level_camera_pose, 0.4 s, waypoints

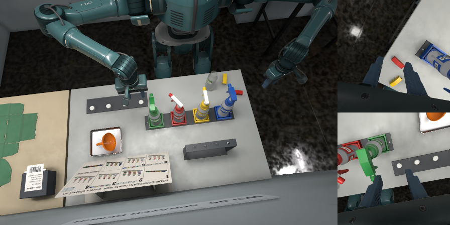R -146 745 347, 0 100 1, -99 0 -14, 45. L 444 803 430, 1 100 -5, -89 -1 -45, 40. Base. Camera 1021, -1 94 34, 100 1 0
R463686337500600501401500486045 L611701357501600495411499455040 B500500500

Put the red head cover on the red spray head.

R444687340500600500401500483049 L605706363501600499427500432040
